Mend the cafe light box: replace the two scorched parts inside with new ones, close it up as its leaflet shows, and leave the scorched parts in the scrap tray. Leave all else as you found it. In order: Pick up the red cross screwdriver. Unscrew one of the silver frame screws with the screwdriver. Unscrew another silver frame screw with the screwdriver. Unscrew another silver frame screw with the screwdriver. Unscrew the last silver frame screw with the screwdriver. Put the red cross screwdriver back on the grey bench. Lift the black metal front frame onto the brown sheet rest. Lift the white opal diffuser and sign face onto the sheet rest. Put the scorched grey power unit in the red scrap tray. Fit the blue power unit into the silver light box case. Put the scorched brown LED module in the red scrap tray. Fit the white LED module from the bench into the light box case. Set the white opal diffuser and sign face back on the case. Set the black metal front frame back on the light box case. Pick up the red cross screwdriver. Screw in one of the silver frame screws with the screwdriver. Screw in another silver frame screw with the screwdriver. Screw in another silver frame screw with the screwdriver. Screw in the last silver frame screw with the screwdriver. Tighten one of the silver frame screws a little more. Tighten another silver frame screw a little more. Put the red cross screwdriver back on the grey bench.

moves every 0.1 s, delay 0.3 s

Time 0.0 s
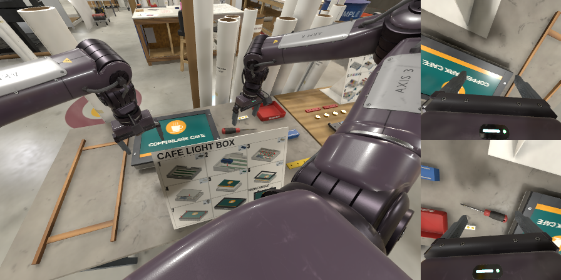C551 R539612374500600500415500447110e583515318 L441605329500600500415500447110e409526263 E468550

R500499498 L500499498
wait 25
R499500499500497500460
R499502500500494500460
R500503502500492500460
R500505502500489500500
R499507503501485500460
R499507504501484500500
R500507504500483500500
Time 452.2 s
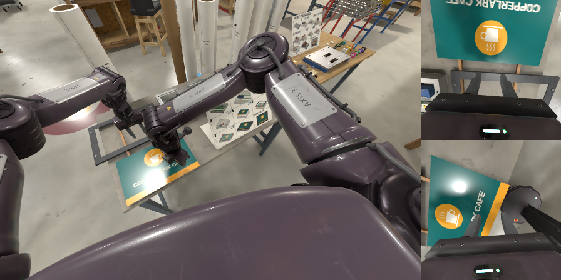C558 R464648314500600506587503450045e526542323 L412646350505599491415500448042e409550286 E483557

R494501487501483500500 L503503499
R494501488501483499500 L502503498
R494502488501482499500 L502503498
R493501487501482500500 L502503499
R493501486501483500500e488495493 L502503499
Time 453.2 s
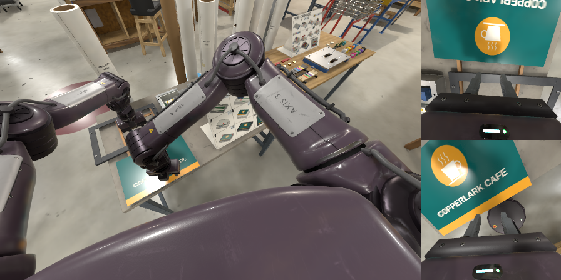C558 R455651299497600508598502519045e514540317 L413651352505599491414500448042e412554287 E483557

R495501489501486499500e496509499 L502503498
R496500491500488500500
R497501493500490500500e499508500 L502501498
R499501495501493500500
R499500496500496500500e501508502 L502499498
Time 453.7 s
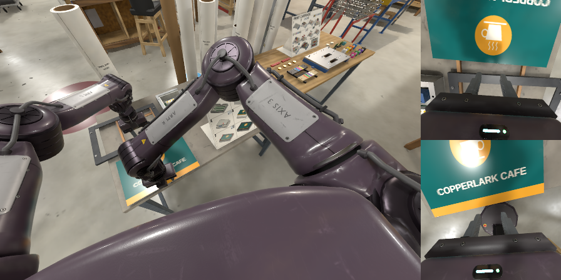C558 R452652294496600509590500544045e510542315 L414653352506599491415500448042e414556288 E483557

hold
L502500497
hold
hold
hold
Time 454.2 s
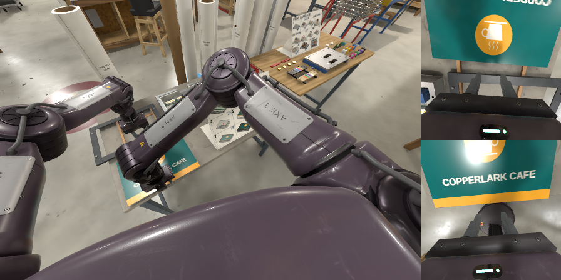C558 R451654292495600508585500552045e510546315 L414655352506599491414500448042e414557288 E483557

E508501
E530502
E563504
E595506
E618507
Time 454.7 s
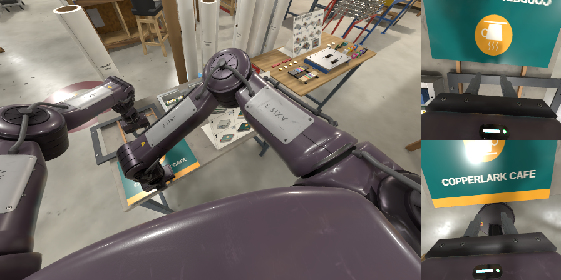C558 R453654294495600509587500549045e513545315 L418655355505599491413500451042e416556291 E485557

E627508
E620507
R501499498501500500500 E597506
E562504
hold
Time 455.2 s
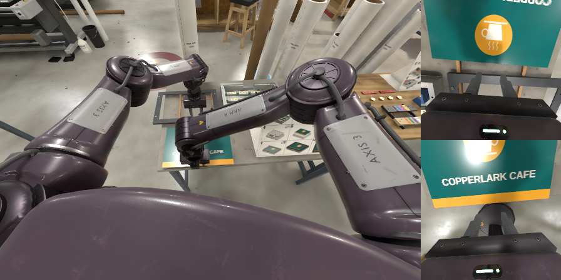C560 R495653310501600510600500492045e556545294 L500654380499599490400500509042e463556329 E519559

hold
hold
hold
hold
hold
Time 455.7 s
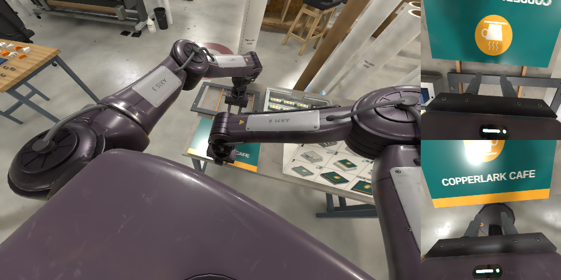C561 R511653310503599510596500470045e567545280 L532654377497599490405500530042e484556335 E531560

Re501502500 Le504504498
R500503499e501505500 L499502497e504508498
R501510499e501512500 L499509497e505514498
R501518499e500518500 L500518498e507521497
R501524498e500523500 L500524498e507526496
R500525499e500525500 L499525497e506528496
R500519499e500521500 L499519497e505523497
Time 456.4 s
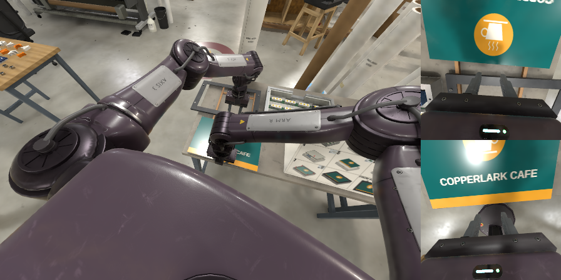C561 R512653310503599510596500470045e568544281 L532654377497599490405500530042e484556335 E531560

R500516498e501518500 L499515497e505520498
R500517498e501518500 L499515497e505521498
R500516498e501518500 L499516497e504520498
R500510499e502514499 L499511498e503516499
hold
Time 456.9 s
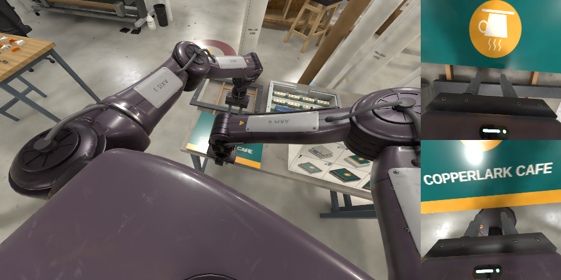C561 R511654310503599510596500470045e567545281 L532655377497599490405500530042e485556334 E531560

hold
hold
hold
hold
R501501500 L499500497
